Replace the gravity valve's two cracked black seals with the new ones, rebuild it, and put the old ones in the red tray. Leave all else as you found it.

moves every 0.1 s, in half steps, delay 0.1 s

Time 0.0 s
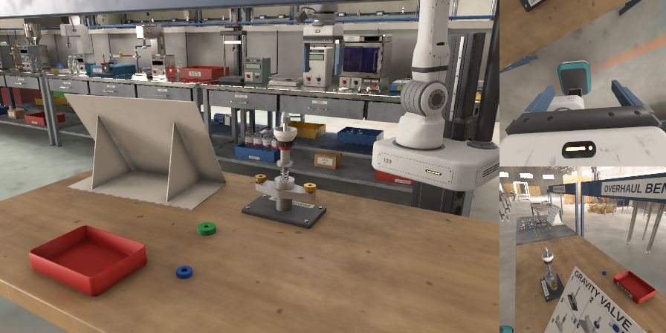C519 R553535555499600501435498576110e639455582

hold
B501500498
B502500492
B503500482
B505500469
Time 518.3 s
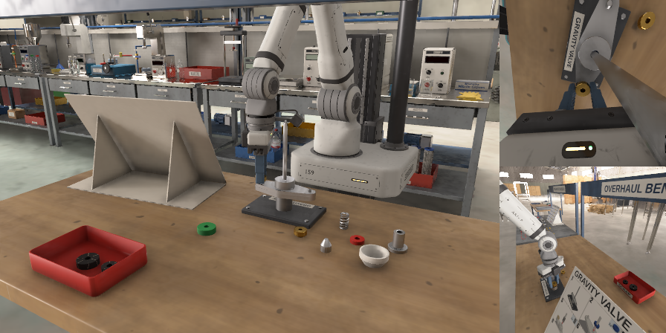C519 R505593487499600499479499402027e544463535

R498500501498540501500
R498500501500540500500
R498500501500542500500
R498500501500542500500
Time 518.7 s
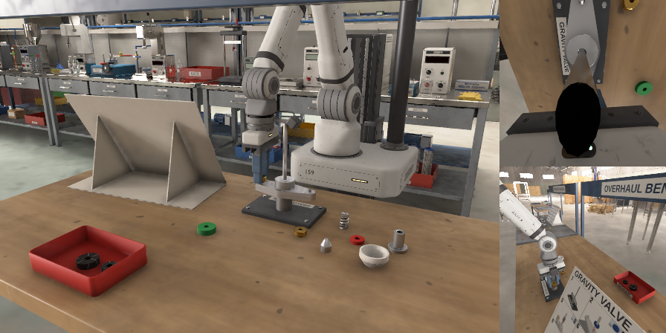C519 R506593487499600499452499412027e544463535

R498500501500540500500
R499500503500540500500
R499500503500540500500
R499500503500540500500
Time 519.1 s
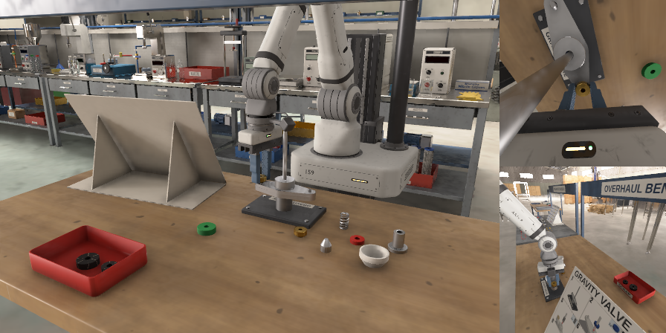C519 R506593487499600499429499430027e544463535

R499500503500540500500
R499500503500542500500
R499500503500542500500
R499500503500540500500
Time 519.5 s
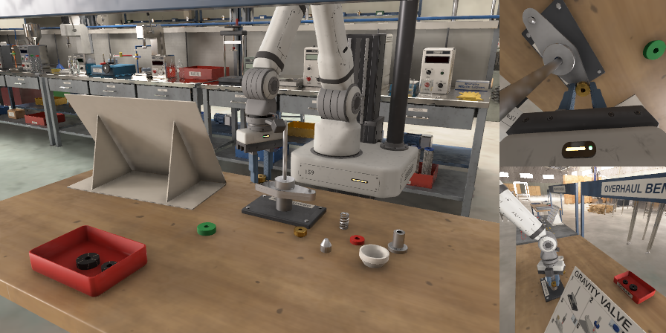C519 R506593487498600500412499453027e544463535

R499500503500538500500
R499500503500532500500
R499500503500524500500
R499500503500514500500
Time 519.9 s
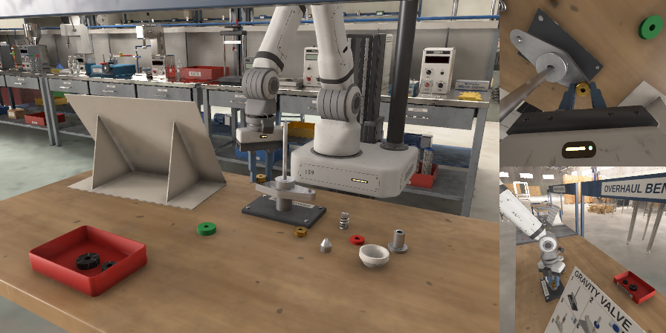C519 R506593487499600500403499476027e544463535

hold
hold
R500500500
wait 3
R500500500500500500515
R500500500500500500508
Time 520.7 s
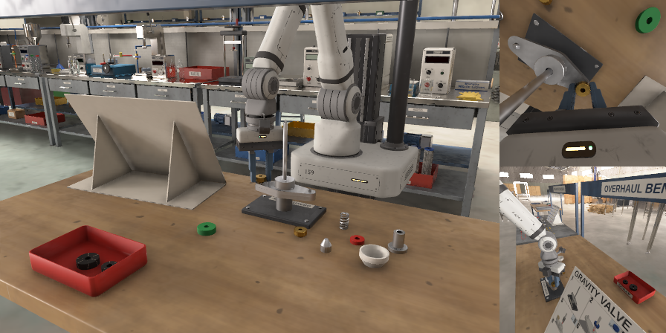C519 R506593487499600500401499484027e544463535

hold
hold
hold
hold
R501500502500480500500
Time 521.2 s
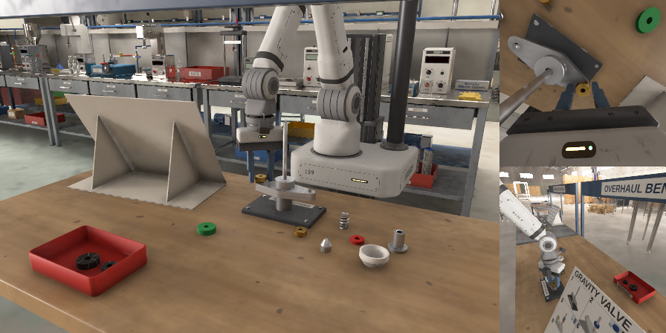C519 R506593487499600500401499484035e544463535

R501500502500458500500
R501498502500432500500
R500498500500414500500
R500500500500406500500
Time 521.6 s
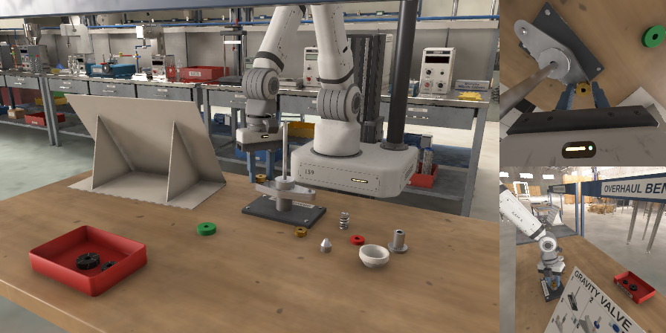C519 R506593487499600500410499457035e544463535

R500500500500404500500
R500500500500404500500
R500500500500404500500
R500500500500404500500
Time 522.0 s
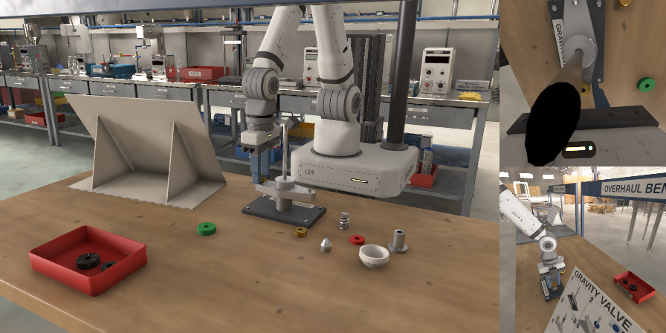C519 R506593487499600499457499410035e544463535

R500500500500408500500
R500500500500424500500
R500500500500444500500
R500500500500468500500
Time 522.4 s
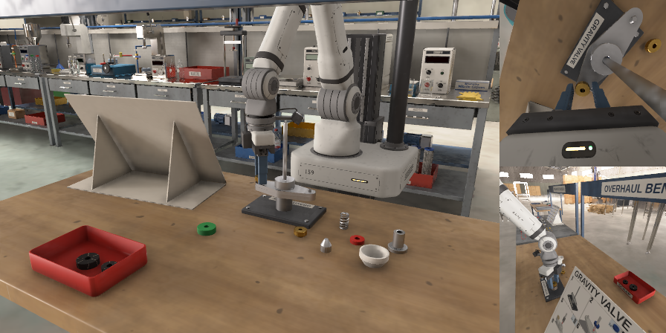C519 R505593486500600499520499402035e544463534

hold
hold
hold
R500498500500502500493
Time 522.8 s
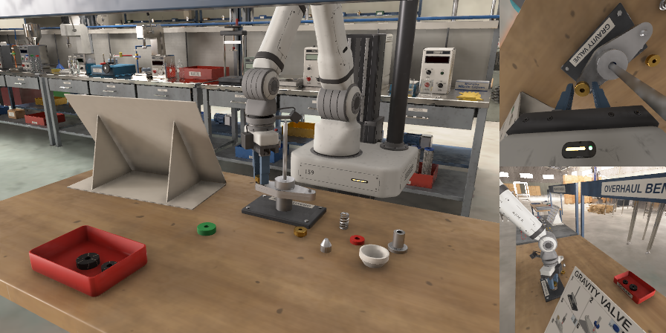C519 R505593486500600499534499406035e544463534

hold
hold
hold
R500500500498500501493
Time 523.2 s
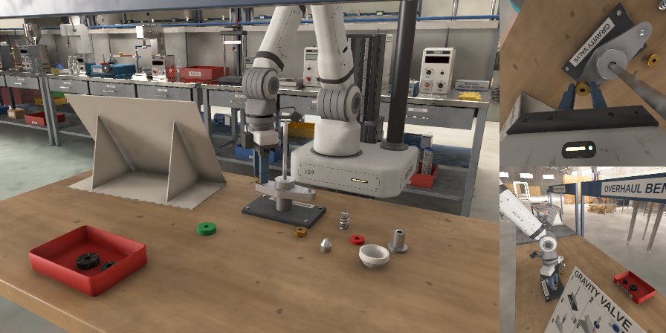C519 R505593486500600499533499406028e544463535

hold
hold
hold
R500500500500500500493
R500500500500500500504
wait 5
R500500500500508500500
R500500500500516500500
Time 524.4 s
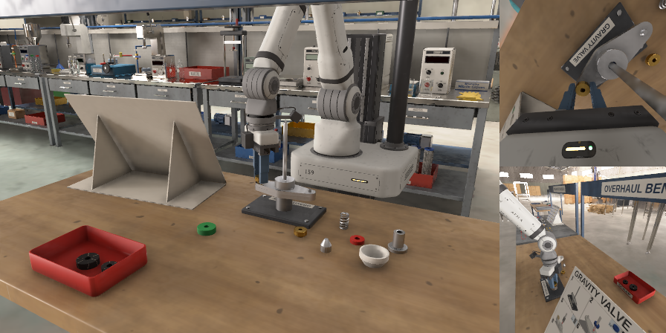C519 R505593486500600498533499406027e545463535

R500500500500528500500
R500500500500536500500
R500500500500540500500
R500500500500540500500
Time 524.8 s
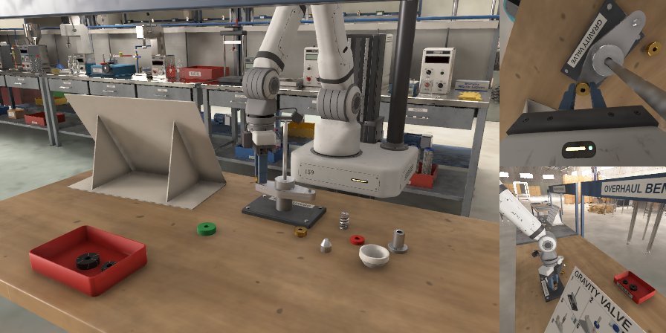C519 R505593486499600499515499401027e545463535

R500500500500540500500
R500500500500540500500
R500500500500540500500
R500500500500540500500
